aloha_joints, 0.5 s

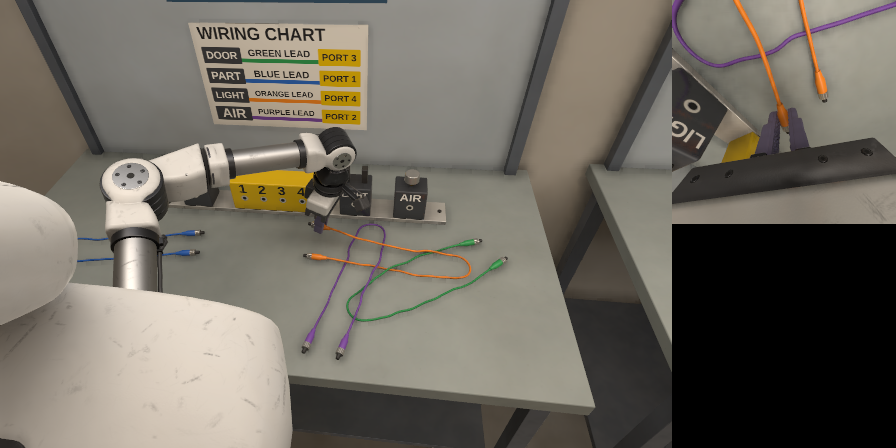R joints -28 105 97 92 83 91 44, 777 -121 51, 6 20 -98, -96 27 0, 13. Torso joints 555. Base. Camera 59 -272 762, 71 11 -70, 13 -99 -3
[-0.492, 1.838, 1.696, 1.600, 1.449, 1.589, 0.766, 0.12, 0.555, 0.000, 0.000, 0.000]

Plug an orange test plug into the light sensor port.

[-0.494, 1.847, 1.587, 1.641, 1.502, 1.524, 1.614, 0.00, 0.555, 0.000, 0.000, 0.000]
